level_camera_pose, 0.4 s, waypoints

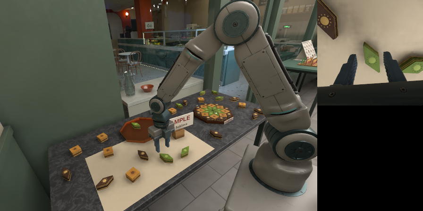R -9 484 553, 0 100 0, 81 0 58, 44. Base. Camera 1415, -3 44 90, 100 6 0
R498621388500600500581500558044 B500500500

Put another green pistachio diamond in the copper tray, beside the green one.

R500624385500600500581500558044
